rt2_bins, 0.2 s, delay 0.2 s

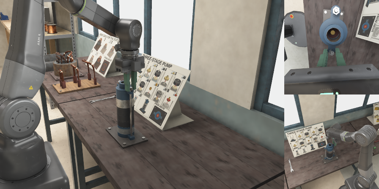R 493 104 245, 0 0 -100, 98 18 0, 21. Base. Camera 32 -769 606, 47 80 -37, 86 -51 0

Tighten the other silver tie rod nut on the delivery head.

0 128 128 128 128 128 204 206 128 128 128
